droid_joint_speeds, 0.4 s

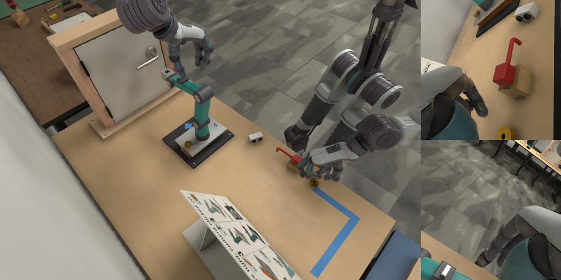R joints 108 28 -105 93 121 -106 -138, 579 -97 1112, 0 0 -100, -93 -37 0, 46, tips 21 25 153, 29 91 155, 6 91 155. L joints -35 28 -4 137 0 -47 -5, 283 258 780, 19 27 -94, -88 48 -4, 28, tips 24 -24 133, 25 -92 135, 9 -55 92. Torso joints 554. Base. Camera 736 520 1577, -18 -58 -80, -93 38 -6

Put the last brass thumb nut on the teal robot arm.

[0.00, 0.00, 0.00, 0.00, 0.00, 0.00, 0.00, 0.61, 0.000, 0.000, 0.000, 0.000, 0.000, 0.000, 0.000, 0.000, 0.000, 0.00, -0.02, -0.03, -0.17, -0.02, 0.18, -0.01, 0.76, 0.000, 0.000, 0.000, 0.000, 0.000, 0.000, 0.000, 0.000, 0.000, 0.000, 0.000, 0.000, 0.000]
